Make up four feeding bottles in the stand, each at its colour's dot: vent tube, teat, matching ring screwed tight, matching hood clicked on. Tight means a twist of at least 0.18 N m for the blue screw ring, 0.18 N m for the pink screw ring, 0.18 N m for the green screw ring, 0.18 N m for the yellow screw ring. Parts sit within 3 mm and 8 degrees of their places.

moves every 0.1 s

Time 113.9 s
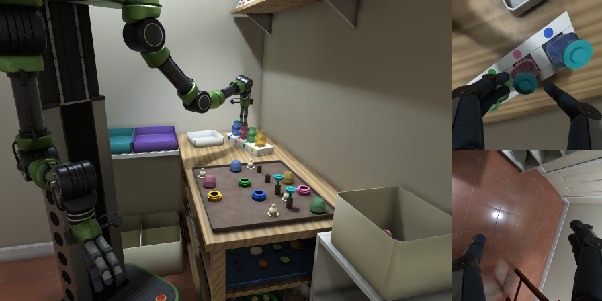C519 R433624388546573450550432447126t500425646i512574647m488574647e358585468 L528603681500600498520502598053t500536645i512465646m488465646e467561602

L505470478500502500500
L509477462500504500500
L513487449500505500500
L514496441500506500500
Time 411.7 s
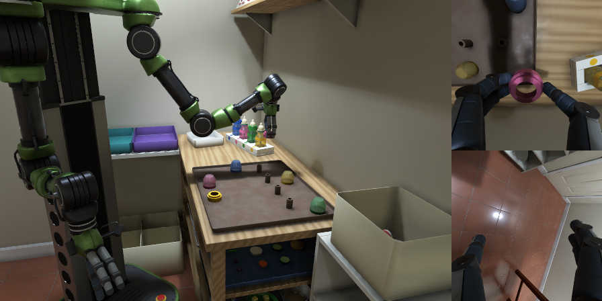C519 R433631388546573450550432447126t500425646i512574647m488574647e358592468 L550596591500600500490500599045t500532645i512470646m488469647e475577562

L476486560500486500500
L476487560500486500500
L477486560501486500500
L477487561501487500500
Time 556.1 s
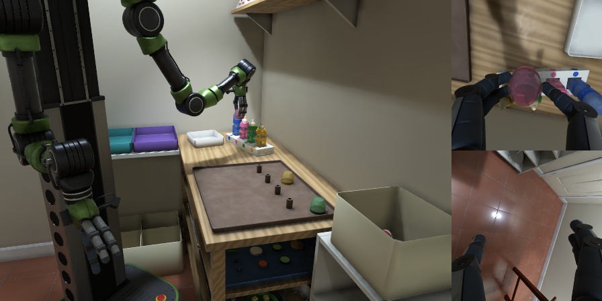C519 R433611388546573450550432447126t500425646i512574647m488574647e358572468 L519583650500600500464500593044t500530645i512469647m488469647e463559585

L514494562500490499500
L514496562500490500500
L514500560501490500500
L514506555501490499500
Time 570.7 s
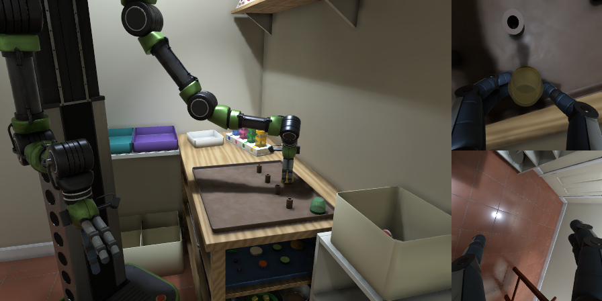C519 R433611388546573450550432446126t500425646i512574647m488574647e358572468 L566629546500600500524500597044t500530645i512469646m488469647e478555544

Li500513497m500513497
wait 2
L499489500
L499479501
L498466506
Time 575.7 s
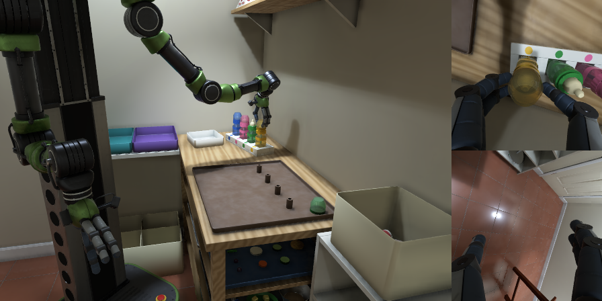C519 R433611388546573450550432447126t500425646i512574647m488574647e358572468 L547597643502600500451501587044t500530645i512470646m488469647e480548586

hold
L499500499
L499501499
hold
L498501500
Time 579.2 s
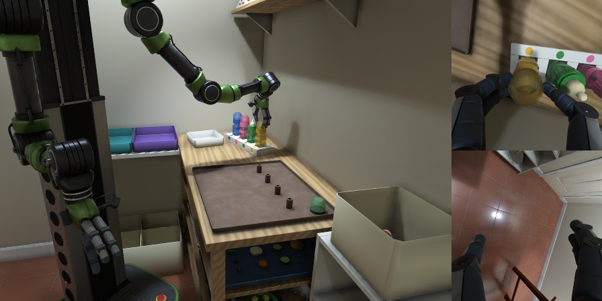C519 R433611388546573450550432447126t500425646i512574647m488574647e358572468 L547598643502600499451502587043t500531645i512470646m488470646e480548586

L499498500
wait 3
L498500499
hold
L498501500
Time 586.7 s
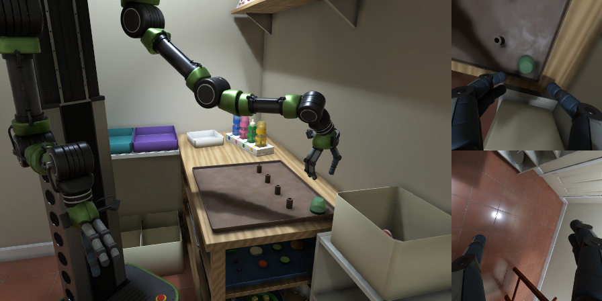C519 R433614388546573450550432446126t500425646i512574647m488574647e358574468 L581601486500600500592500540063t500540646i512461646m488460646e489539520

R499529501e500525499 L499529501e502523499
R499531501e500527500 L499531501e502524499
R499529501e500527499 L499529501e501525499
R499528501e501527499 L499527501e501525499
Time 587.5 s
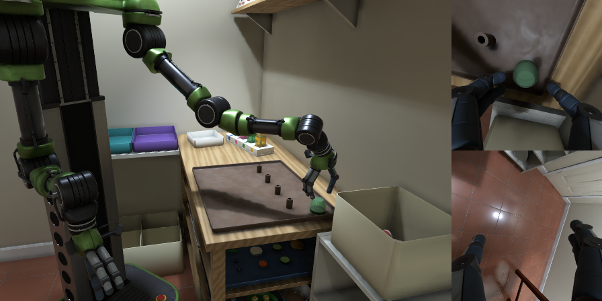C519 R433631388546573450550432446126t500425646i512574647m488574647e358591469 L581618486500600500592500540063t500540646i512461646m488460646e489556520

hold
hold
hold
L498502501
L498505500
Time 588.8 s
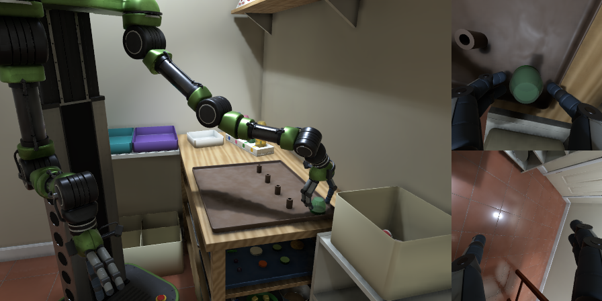C519 R433631388546573450550432446126t500425646i512574647m488574647e358592468 L581629486500600500592500540063t500540646i512461646m488460646e490556519

hold
L499502500
hold
hold
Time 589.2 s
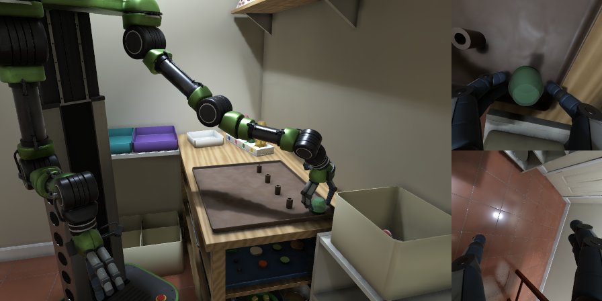C519 R433631388546573450550432446126t500425646i512574647m488574647e358592468 L581630486500600500592500540063t500540646i512461646m488460646e490555519

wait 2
Lt500495500i500505501m500505501
hold
Lm500505500
Lt500495500i500505500m500505500
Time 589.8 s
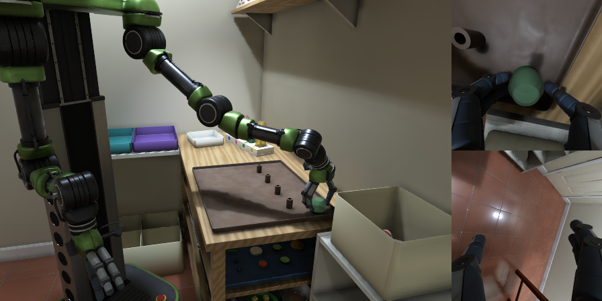C519 R433631388546573450550432446126t500425646i512574647m488574647e358592468 L581630486500600500592500540054t500536646i512465647m488465647e490555519

Lt500495500i500505500m500505500
Lt500495500i500505500m500505500
Lt500494500i500505500m500505500
Lt500497499i500502499m500502499
Lt500491498i500506499m500506499
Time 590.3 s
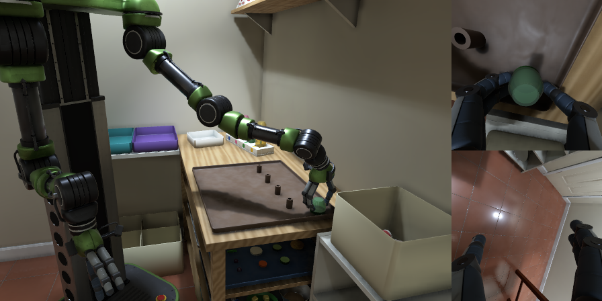C519 R433631388546573450550432446126t500425646i512574647m488574647e358592468 L581630486500600500592500540046t500532646i512469647m488469647e490555519

Lt500486495i500511497m500511497
Lt500484495i500513497m500513497
Lm500514497
Li500513497
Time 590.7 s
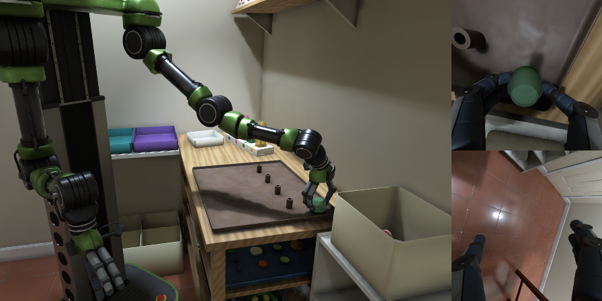C519 R433631388546573450550432446126t500425646i512574647m488574647e358592468 L581630486500600500592500540044t500530645i512469647m488469647e490555519

Lt500486497
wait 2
L498489501
L498478502
L497464507500499500500
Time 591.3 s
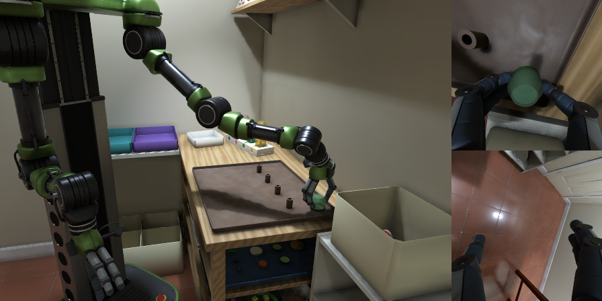C519 R433631388546573450550432446126t500425646i512574647m488574647e358592468 L581626486500600500592500540044t500530645i512470646m488469647e489556519

L494456514500498500500
L489460529500495500500
L485469544500493500500
L482478555500491500500
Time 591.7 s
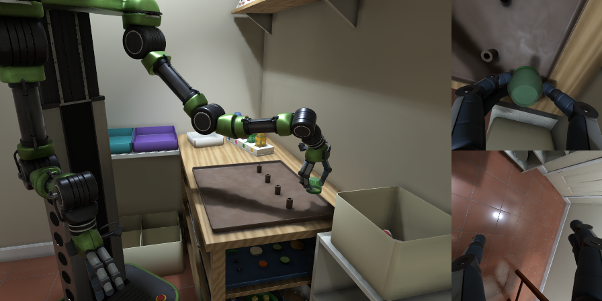C519 R433631388546573450550432446126t500425646i512574647m488574647e358592468 L578613496500600500589500545044t500530645i512470646m488469647e485564524

L481482560500491500500
L480484561501490500500
L480484560501489501500
L480484560501488501500
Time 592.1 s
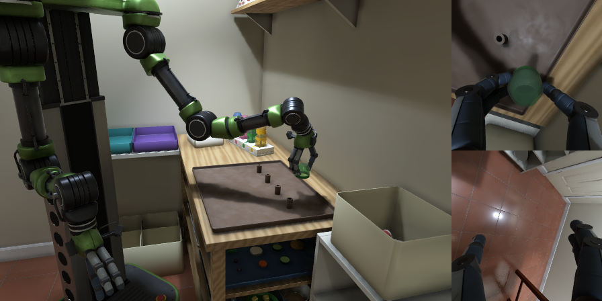C519 R433631388546573450550432446126t500425646i512574647m488574647e358592468 L572608516501600500583500555044t500530645i512470646m488469647e478572534

L481484560500488501500
L480484560500488500500
L479484560500487500500
L478485560501487500500
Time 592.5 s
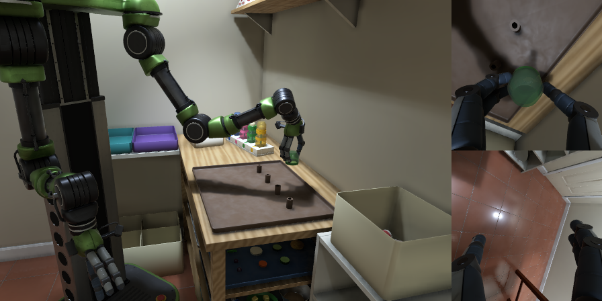C519 R433631388546573450550432446126t500425646i512574647m488574647e358592468 L566603536501600499574500567044t500530645i512470646m488469647e474577542

L478485560501486501500
L479485560501485501500
L480484559500485501500
L481482559500484500500
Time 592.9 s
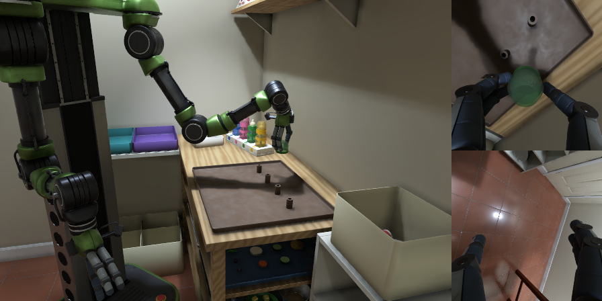C519 R433631388546573450550432446126t500425646i512574647m488574647e358592468 L560599554500600500564500577044t500530645i512470646m488469647e471580549

L481481559500484500500
L480481560501483500500
L480482560501483500500
L479482561501482500500
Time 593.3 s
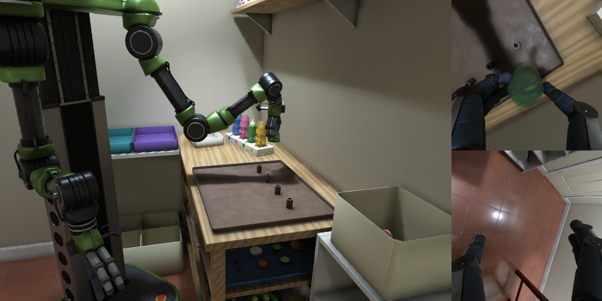C519 R433631388546573450550432447126t500425646i512574647m488574647e358592468 L554593574501600500548500588044t500530645i512470646m488469647e470580556

L479482561500482500500
L478483560500481501500
L479484559500481501500
L480485559501481500500
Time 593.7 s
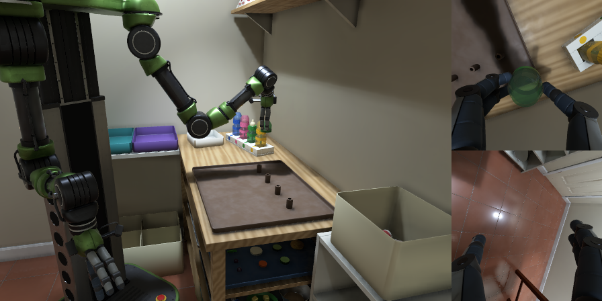C519 R433631388546573450550432447126t500425646i512574647m488574647e358592468 L547587596500600500525500597044t500530645i512470646m488469647e472579564

L482486560501481500500
L483488562501481500500
L484488563500480500500
L486491563500480500500
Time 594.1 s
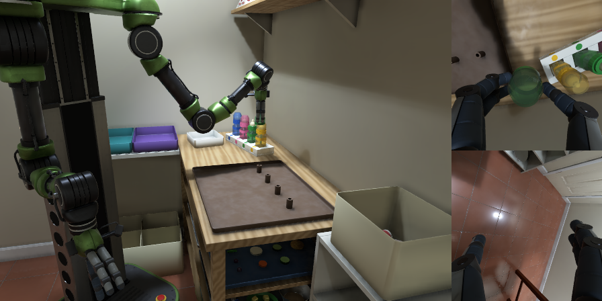C519 R433631388546573450550432447126t500425646i512574647m488574647e358592468 L542583615500600500506500600044t500530645i512470646m488469647e474576573

L488492563500481500500
L490495563501481500500
L492497564501482500500
L493498564501482500500
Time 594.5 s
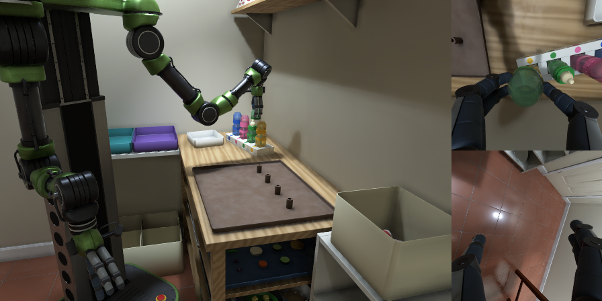C519 R433631388546573450550432447126t500425646i512574647m488574647e358592468 L539582639500600500481500598044t500530645i512470646m488469647e477570583

L494500564500482500500
L493503562500483500500
L493507558501484499500
L494519541501489499500
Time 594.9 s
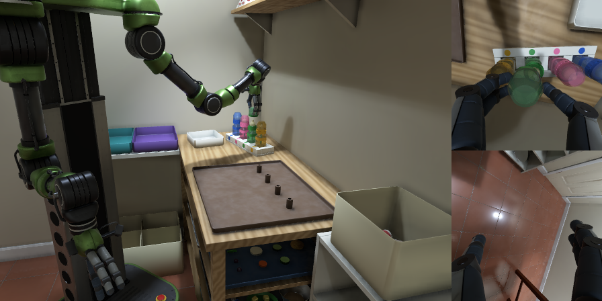C519 R433631388546573450550432447126t500425646i512574647m488574647e358592468 L538584659500600500463500593044t500530645i512470646m488469647e480562595

L496529522
L498532507
L499527501
L499517500
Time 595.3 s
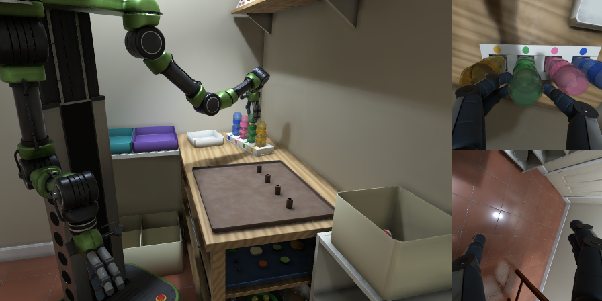C519 R433631388546573450550432446126t500425646i512574647m488574647e358592468 L537594663500600500460500592044t500530645i512470646m488469647e479562596

hold
L499502500
hold
hold
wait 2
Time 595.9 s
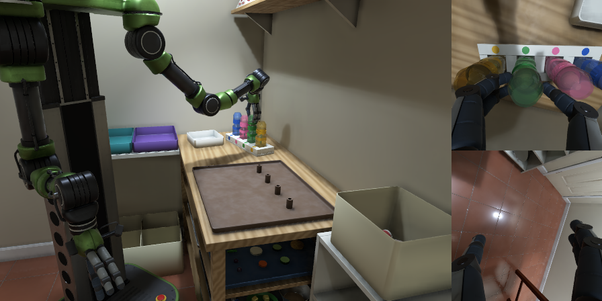C519 R433631388546573450550432447126t500425646i512574647m488574647e358592468 L538595663501600500460500592044t500530645i512470646m488469647e478563596

hold
L498498499
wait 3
L499499499
L499500499
L500502499500500499500
L500503499499500498500
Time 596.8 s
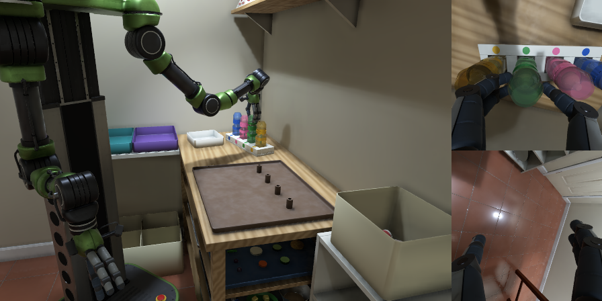C519 R433631388546573450550432447126t500425646i512574647m488574647e358592468 L537595662501600500460500592044t500530645i512470646m488469647e478563596

L499503499
L499503499
L499503499
L499503499
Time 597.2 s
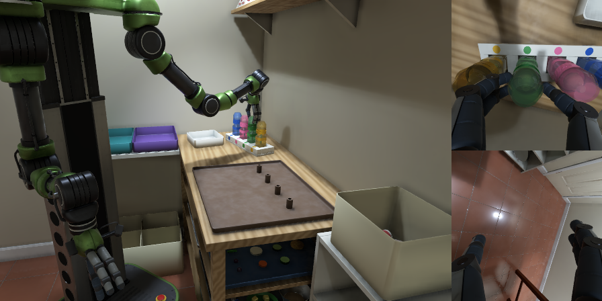C519 R433631388546573450550432447126t500425646i512574647m488574647e358592468 L538597662502600499460502592044t500530645i512470646m488469647e478564596

hold
L498501500
L498501500
L498501500
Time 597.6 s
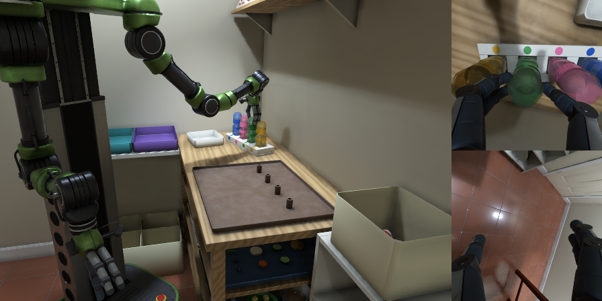C519 R433631388546573450550432447126t500425646i512574647m488574647e358592468 L538598662502600499460502592044t500530645i512470646m488469647e477564595

L498501500
L499501500
L499501500
L499501500
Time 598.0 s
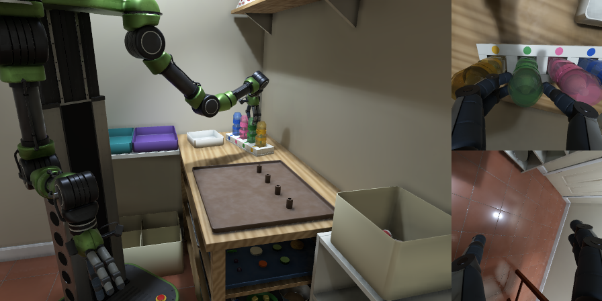C519 R433631388546573450550432447126t500425646i512574647m488574647e358592468 L538598662502600499460502592044t500530645i512470646m488469647e477564595

L499501500
hold
L499500499
L499500499
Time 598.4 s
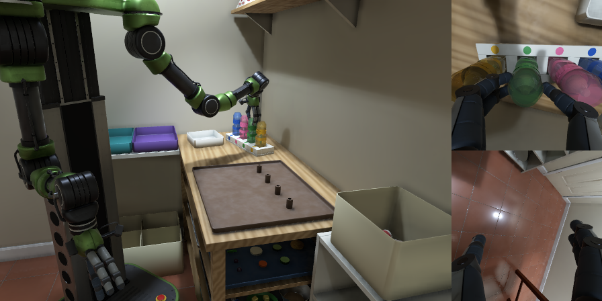C519 R433631388546573450550432447126t500425646i512574647m488574647e358592468 L538599662502600499460502592044t500530645i512470646m488469647e477564595

L499500499
L499501499
hold
L499501499
hold
L499501499
L499502499
hold
L499499500
hold
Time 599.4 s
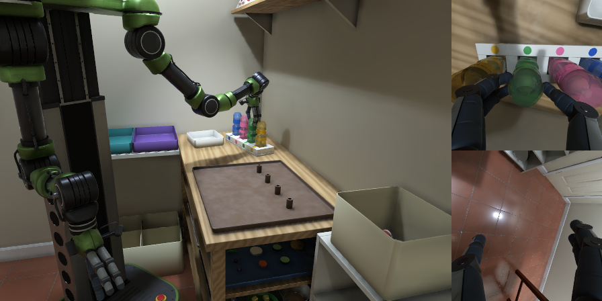C519 R433631388546573450550432447126t500425646i512574647m488574647e358592468 L538599662502600499460501592044t500531645i512470646m488469647e477564595

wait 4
L499498499
L499497499
L499496499
hold
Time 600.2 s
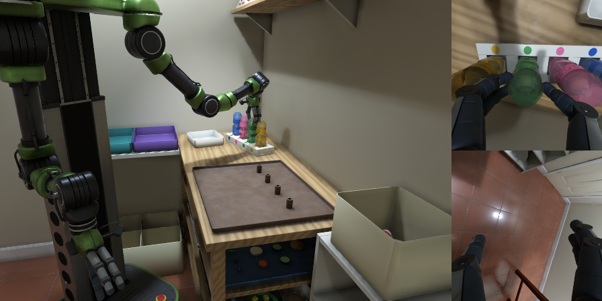C519 R433631388546573450550432447126t500425646i512574647m488574647e358592468 L538599662502600499460502592044t500531645i512470646m488469647e477564595

hold
hold
L498497500
hold
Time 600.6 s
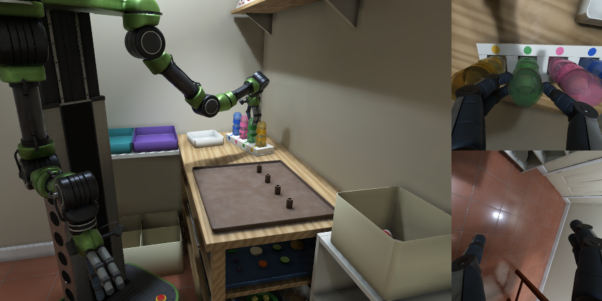C519 R433631388546573450550432447126t500425646i512574647m488574647e358592468 L538599662502600499460501592044t500531645i512470646m488469647e477564595

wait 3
L499499499
L499501499
hold
L498502499
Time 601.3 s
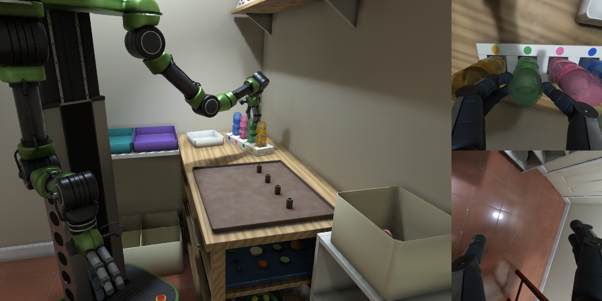C519 R433631388546573450550432447126t500425646i512574647m488574647e358592468 L538599662502600499460501592044t500531645i512470646m488469647e477564595

hold
L498502499
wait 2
L499501500
hold
L499499500
hold
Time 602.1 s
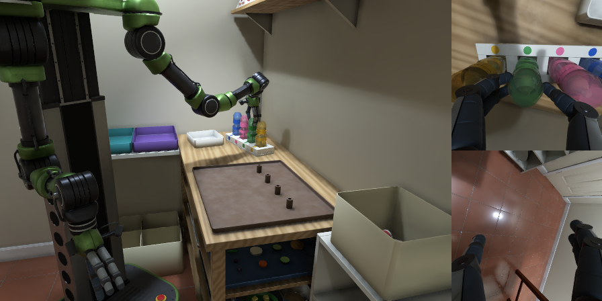C519 R433631388546573450550432447126t500425646i512574647m488574647e358592468 L538599662502600499460501592044t500531645i512470646m488469647e477564595

hold
Lt500486497m500514496
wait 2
Lt500490498i500509498m500510497
Lt500497500i500502500m500503500
Lt500501500i500499500m500499500
Lt500502500i500497500m500497500
Lt500503500i500496500m500496500
Lt500504500i500495500m500495500
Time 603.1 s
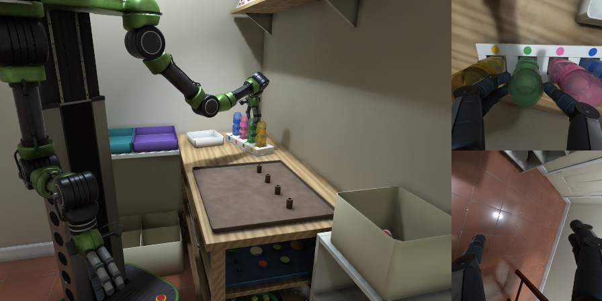C519 R433631388546573450550432447126t500425646i512574647m488574647e358592468 L538599662502600499460501592050t500534645i512467646m488467646e477564595

Lt500507500i500493500m500494500
hold
hold
Lt500501500
L498497499
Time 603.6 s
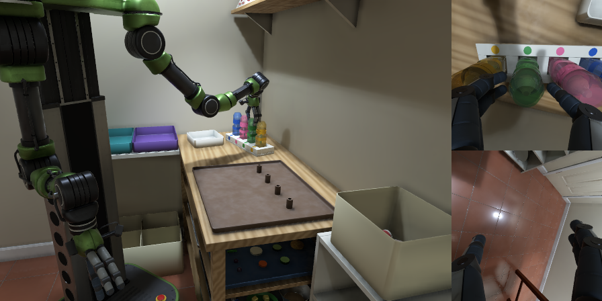C519 R433631388546573450550432447126t500425646i512574647m488574647e358592468 L538599662502600499460502592061t500540645i512461646m488462646e477564595

L499489499
L499478499
L499464498
L497456492500501500500
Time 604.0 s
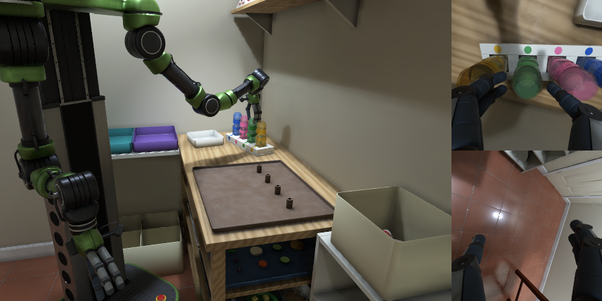C519 R433631388546573450550432447126t500425646i512574647m488574647e358592468 L538594662502600499460502592062t500540645i512461646m488462646e478563596

L492461477500506500500
L487473460500511500500
L483485448500514501500
L482491442500516501500
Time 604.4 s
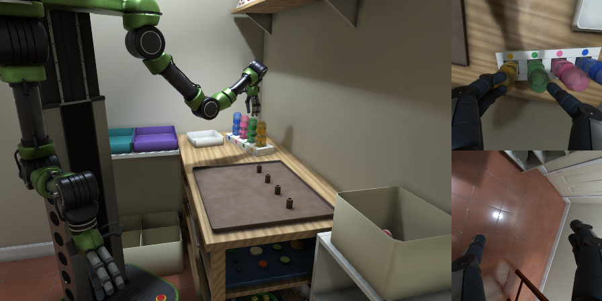C519 R433631388546573450550432447126t500425646i512574647m488574647e358592468 L535584651502600500469501595062t500540645i512461646m488461646e476567591

L481494441500517501500
L481495441500517501500
L480496442500518501500
L480496443500518501500
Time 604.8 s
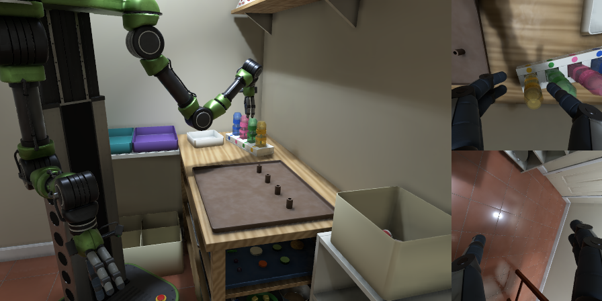C519 R433631388546573450550432447126t500425646i512574647m488574647e358592468 L529582632502600500488500599062t500540645i512461646m488461646e469577580

L481496446500517501500
L484496452500515501500
L488497462499512501500
L491497473499509501500
